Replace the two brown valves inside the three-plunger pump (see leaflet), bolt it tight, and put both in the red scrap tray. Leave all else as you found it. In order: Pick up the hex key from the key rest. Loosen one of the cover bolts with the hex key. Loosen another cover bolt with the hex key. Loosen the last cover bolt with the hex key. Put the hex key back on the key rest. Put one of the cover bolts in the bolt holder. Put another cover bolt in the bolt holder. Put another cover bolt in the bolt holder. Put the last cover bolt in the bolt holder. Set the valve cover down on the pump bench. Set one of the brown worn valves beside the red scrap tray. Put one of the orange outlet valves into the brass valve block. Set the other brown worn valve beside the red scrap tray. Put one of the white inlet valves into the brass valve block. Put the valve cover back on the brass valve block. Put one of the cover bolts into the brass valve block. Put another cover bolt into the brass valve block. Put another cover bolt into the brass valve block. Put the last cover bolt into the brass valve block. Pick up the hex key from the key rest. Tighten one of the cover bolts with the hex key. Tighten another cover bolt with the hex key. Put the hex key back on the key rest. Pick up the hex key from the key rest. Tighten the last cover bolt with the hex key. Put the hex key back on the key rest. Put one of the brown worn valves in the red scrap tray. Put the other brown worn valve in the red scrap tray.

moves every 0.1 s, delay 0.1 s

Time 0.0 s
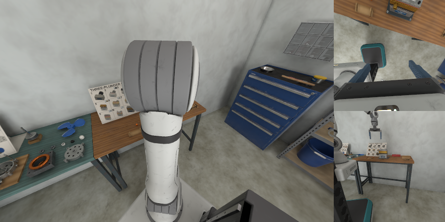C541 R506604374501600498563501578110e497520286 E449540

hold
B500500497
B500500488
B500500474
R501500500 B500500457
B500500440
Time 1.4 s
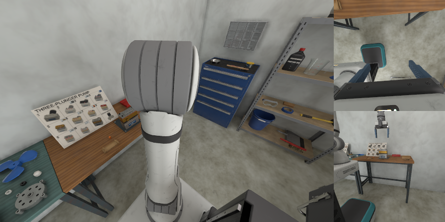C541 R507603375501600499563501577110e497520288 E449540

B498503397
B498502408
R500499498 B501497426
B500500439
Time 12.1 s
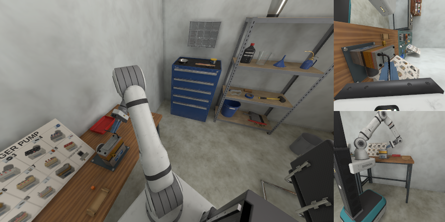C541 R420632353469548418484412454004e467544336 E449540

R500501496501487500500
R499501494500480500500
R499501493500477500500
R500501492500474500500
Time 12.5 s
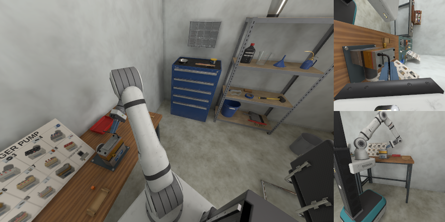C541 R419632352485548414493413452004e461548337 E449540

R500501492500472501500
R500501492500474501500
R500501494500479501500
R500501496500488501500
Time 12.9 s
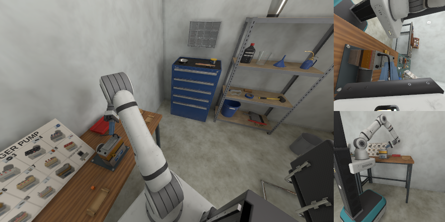C541 R418632349517549414510413452004e452551336 E449540

R500501498500495501500
R499501499
hold
hold
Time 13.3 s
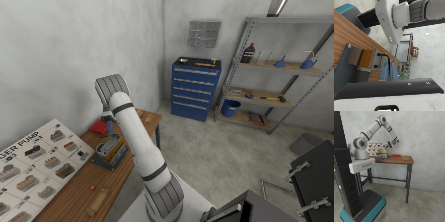C541 R418632349524549416514413453004e451552335 E449540

R500500500500500500500
hold
hold
hold
R500500500500500500516
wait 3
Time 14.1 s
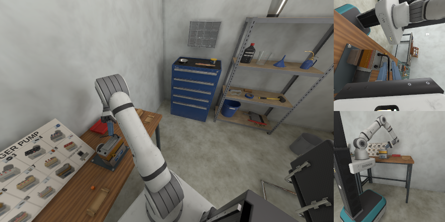C541 R419632349524549416514413453020e451552335 E449540

R499499502502500501500
R497499507505500503500
R495499511509500504500
R495500511514500504500
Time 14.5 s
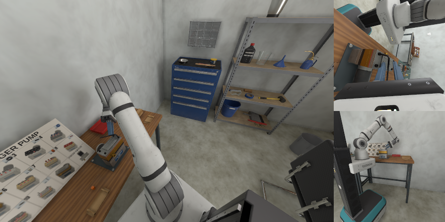C541 R418632351522553418516415450020e452551335 E449540

R495502509519500505500
R494504509524500507500
R493505511529500509500
R492504513533501510500
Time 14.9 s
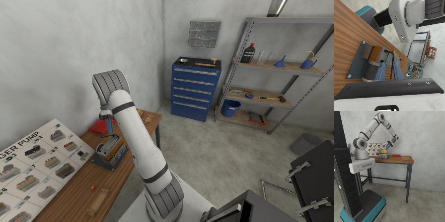C541 R415632355517575436522434428020e456542326 E449540

R492503514535501510500
R491502515535500510500
R491502515533500510500
R492500512527500508500
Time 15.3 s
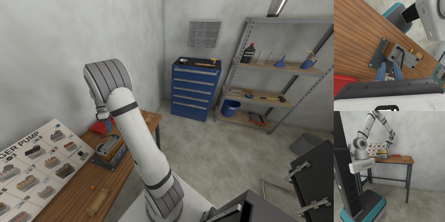C541 R412633360505597477528477407020e464531311 E449540

R495499509520500506500
hold
hold
R500501500500500500500
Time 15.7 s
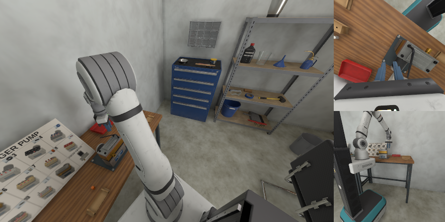C541 R411632362498600500529501404020e467528306 E449540

hold
R500500499500500500540
R498501499500500500540
R495504497500500500540
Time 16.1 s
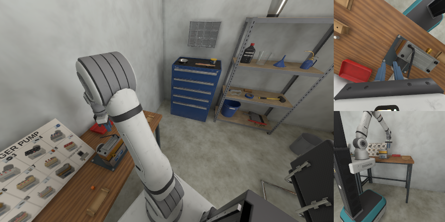C541 R410633362498600500529501404020e467528305 E449540

R494505497500500500540
R494504496500500500540
R497501495500500500538
R500500493
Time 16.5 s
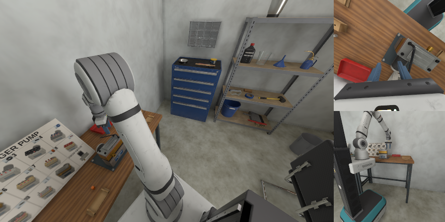C541 R408634361498600501529501404055e465528306 E449540

R503500488
R504500483
R509500477
R515499473500499500500
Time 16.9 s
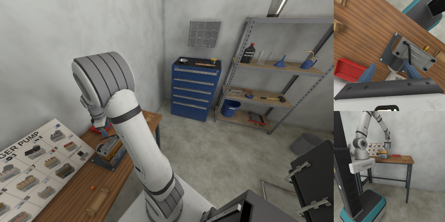C541 R409634355498600501529501404080e468527302 E449540

R527498473500498500500
R538498478500498500500
R547499491500498500500
R549500504500497500500
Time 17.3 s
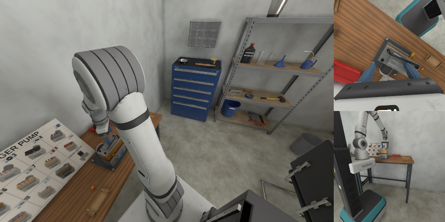C541 R421634346498600501531502405080e478522294 E449540

R542501523500497500500
R532501539500497500500
R514501549500496499500
R497500552500496499500
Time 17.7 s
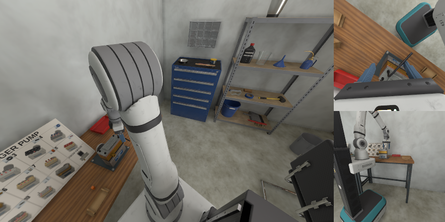C541 R437634356497600501535502406080e481522297 E449540

R478499547500495499500
R464498539500495500500
R452500522501495500500
R446503505501495500500
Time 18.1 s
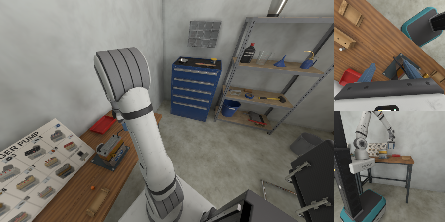C541 R427634373498600500541501409080e471528310 E449540

R449503485500494500500
R455501469500494500500
R471499456500494501500
R486498449500494501500
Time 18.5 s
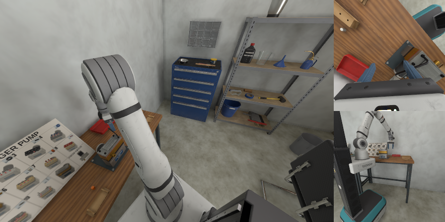C541 R407635366498600500548501412080e464530308 E449540

R507497450500493501500
R523497452500493500500
R539498464500493500500
R549499479500493500500
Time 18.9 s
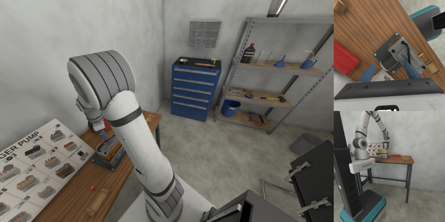C541 R411634347498600501557502418080e473524296 E449540

R551499501499492500500
R547498519499492500500
R533498536500492500500
R519498546500492499500
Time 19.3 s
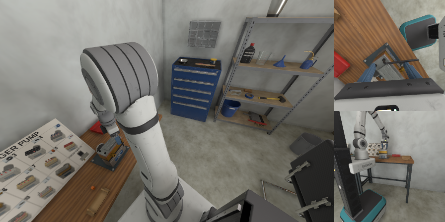C541 R430634348497600500565502424080e482522293 E449540

R499500551500491499500
R483502550500491499500
R465502539500491500500
R452500524501491500500
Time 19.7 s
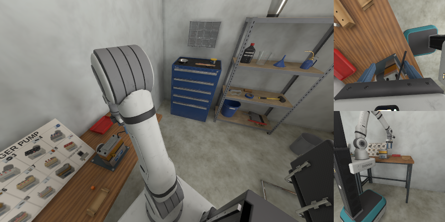C541 R428634368498600499574501433080e474526306 E449540

R446500504501491500500
R446500486501491500500
R456500468500491500500
R468499455500490500500
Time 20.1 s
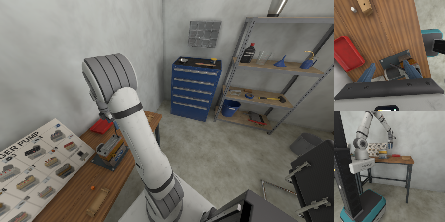C541 R407634367498600499582501443080e463530309 E449540

R486499447500490501500
R503499444500490501500
R522500449500491501500
R537500458500490500500
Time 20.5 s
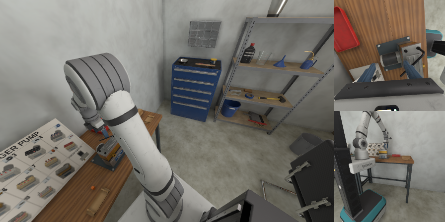C541 R403634346498600500589501455080e468525297 E449540

R548500477499490500500
R553499497499490500500
R549500518499491500500
R539500532500490499500
